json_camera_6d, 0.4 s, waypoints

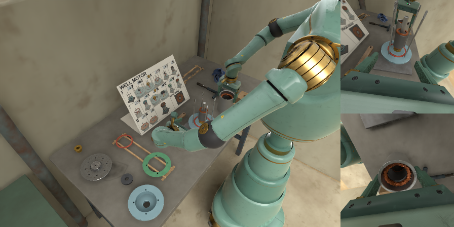R 330 -97 1297, 2 71 70, -77 -44 46, 89. L 91 59 1103, 61 -20 77, 75 46 -48, 100. Base. Camera 952, -1 -71 -70
{"right": {"position": [0.330, -0.097, 1.297], "rotation": [-0.638, 0.549, -0.540, -0.770, -0.438, 0.465], "gripper": 0.089}, "left": {"position": [0.091, 0.059, 1.103], "rotation": [0.255, -0.866, -0.430, 0.750, 0.458, -0.477], "gripper": 0.100}, "base": [0.000, 0.000, 0.000]}

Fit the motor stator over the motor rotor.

{"right": {"position": [0.328, -0.117, 1.274], "rotation": [-0.638, 0.547, -0.542, -0.770, -0.442, 0.461], "gripper": 0.079}, "left": {"position": [0.092, 0.059, 1.102], "rotation": [0.255, -0.865, -0.431, 0.750, 0.459, -0.476], "gripper": 0.100}, "base": [0.000, 0.000, 0.000]}
